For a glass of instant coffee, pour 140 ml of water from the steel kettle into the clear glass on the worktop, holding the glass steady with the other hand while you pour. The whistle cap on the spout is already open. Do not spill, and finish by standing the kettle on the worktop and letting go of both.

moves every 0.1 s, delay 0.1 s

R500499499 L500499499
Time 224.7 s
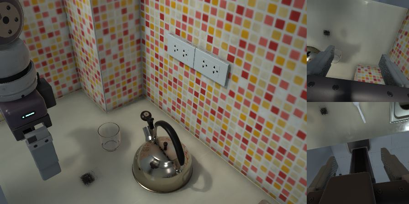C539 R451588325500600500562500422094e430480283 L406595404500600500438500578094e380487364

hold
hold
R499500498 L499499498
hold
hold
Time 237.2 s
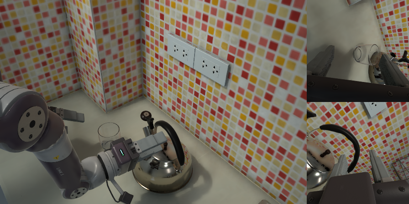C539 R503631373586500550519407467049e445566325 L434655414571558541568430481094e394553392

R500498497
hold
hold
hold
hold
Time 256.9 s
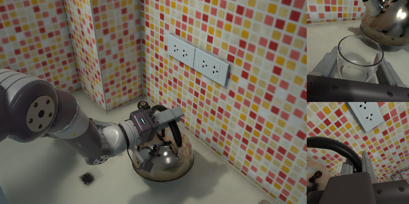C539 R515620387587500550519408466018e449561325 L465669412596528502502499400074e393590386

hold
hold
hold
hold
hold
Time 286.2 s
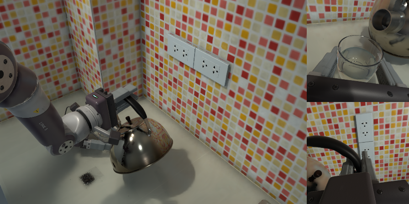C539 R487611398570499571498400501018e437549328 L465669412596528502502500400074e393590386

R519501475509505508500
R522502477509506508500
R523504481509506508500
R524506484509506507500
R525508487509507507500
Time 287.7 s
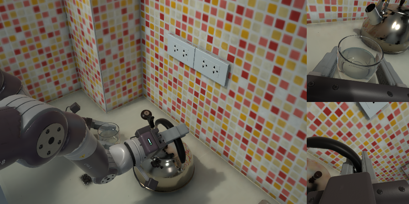C539 R519631381586499550523413457018e451572321 L465669412596528502502499400074e393590386

R499501498
hold
hold
hold
hold
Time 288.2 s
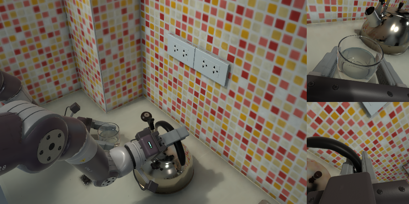C539 R519632381586499550524413457018e451573321 L465669412596528502502500400074e393590386

hold
hold
hold
hold
hold
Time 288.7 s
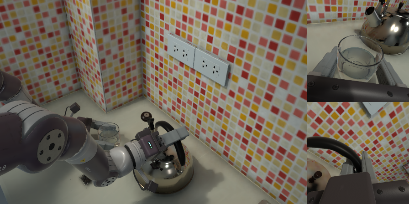C539 R519632381586499550524413457018e451573321 L465669412596528502502500400074e393590386

hold
hold
hold
hold
hold
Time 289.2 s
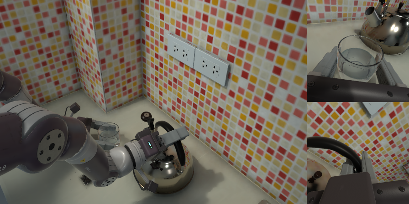C539 R519632381586499550524413457018e451573321 L465669412596528502502500400074e393590386

hold
hold
hold
hold
hold
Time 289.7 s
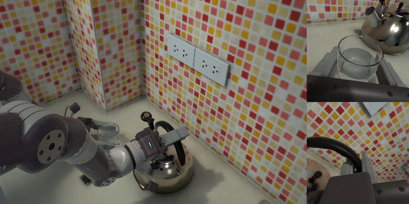C539 R519632381586499550524413457018e451573321 L465669412596528502502500400074e393590386

hold
hold
hold
hold
hold
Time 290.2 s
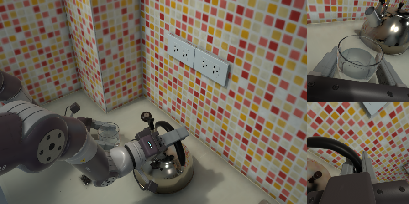C539 R519632381586499550524413457018e451573321 L465669412596528502502500400074e393590386

hold
hold
hold
hold
hold
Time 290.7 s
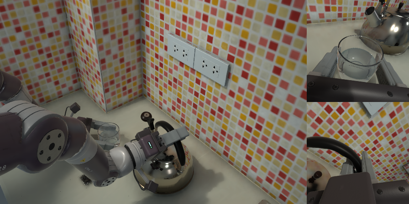C539 R519632381586499550524413457018e451573321 L465669412596528502502500400074e393590386

hold
hold
hold
hold
hold
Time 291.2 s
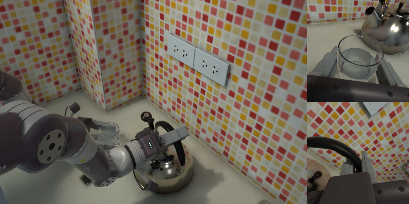C539 R519632381586499550524413457018e451573321 L465669412596528502502500400074e393590386

hold
hold
hold
hold
hold
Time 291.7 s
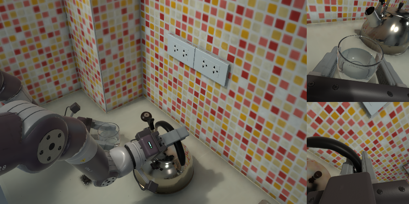C539 R519632381586499550524413457018e451573321 L465669412596528502502500400074e393590386

hold
hold
hold
hold
hold
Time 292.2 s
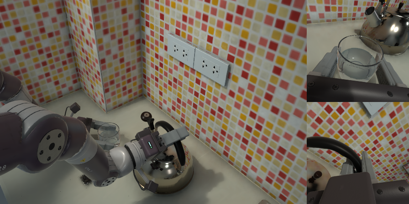C539 R519632381586499550524413457018e451573321 L465669412596528502502500400074e393590386

hold
R499500499
R499501499
hold
R499501499501500501530 L499498499501500500520
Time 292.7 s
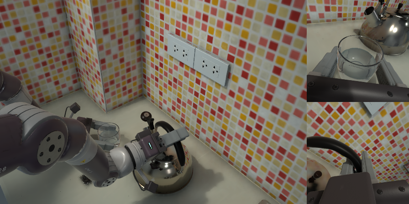C539 R519632381586499550525414456018e451574321 L465669412596528502502500400074e393590386

hold
R499500498
hold
hold
hold
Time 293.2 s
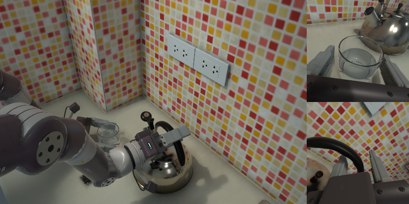C539 R518633381586499550526414455048e451574321 L465668412596528502502500400094e393590386

L500499498
hold
R498499498 L499498498
R492499494 L492496498
R484498490 L483494498
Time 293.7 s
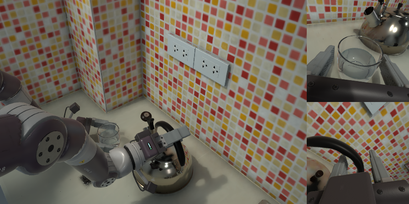C539 R517633381586500550526414455048e451573321 L464668412596528502502500400094e393589386

R473498483e492486510 L472489498499499500500
R465498478 L463485498497499500500
R461498476 L460481498494499499500
R462497478 L463481498493499499500
R471498483 L472484498493499500500
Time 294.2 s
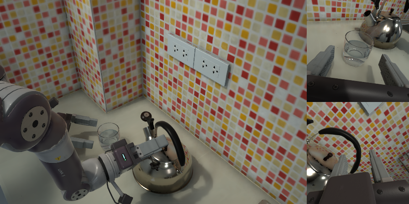C539 R498632370586500551526414456048e443565326 L444660411596528503505492400094e383578394

R481499488 L482488498495499500500
R492500493 L492493498
R498499497 L498497499
R500499498
hold
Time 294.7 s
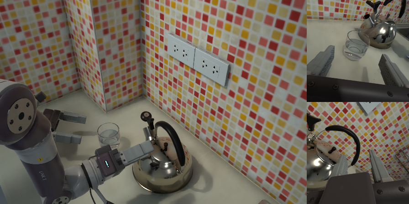C539 R495632368586500550526414455048e440565327 L441658411596528502506489401094e380575395

hold
hold
hold
hold
hold
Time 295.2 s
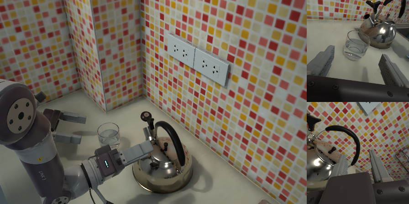C539 R495632368586500550526414455048e440565327 L441658411596528502506489401094e380575396

hold
hold
hold
hold
hold
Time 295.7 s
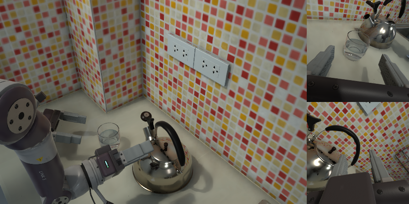C539 R495632368586499550526414455048e440565327 L441658411596528502506489401094e380575396

hold
hold
hold
hold
hold
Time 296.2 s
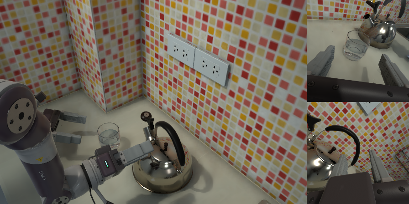C539 R495632368586500550526414455048e440565327 L441658411596528502506489401094e380575396

hold
hold
hold
hold
hold
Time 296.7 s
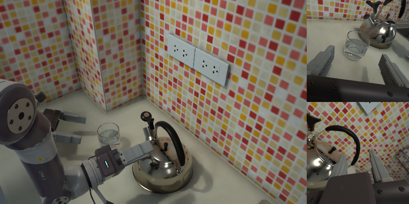C539 R495632368586500550526414455048e440565327 L441658411596528502506489401094e380575396

hold
hold
hold
hold
hold
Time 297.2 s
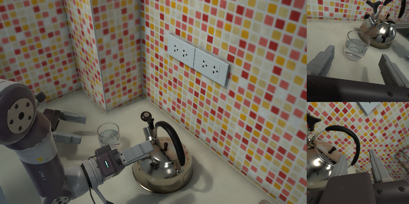C539 R495632368586500550526414455048e440565327 L441658411596528502506489401094e380575396

hold
hold
hold
hold
hold
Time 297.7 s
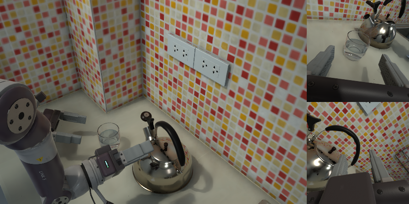C539 R495632368586500550526414455048e440565327 L441658411596528502506489401094e380575396

hold
hold
hold
hold
hold
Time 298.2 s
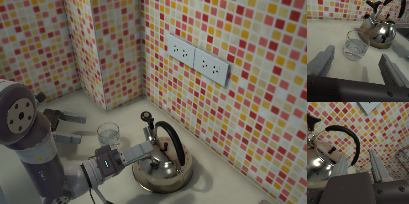C539 R495632368586500550526414455048e440565327 L441658411596528502506489401094e380575396

done
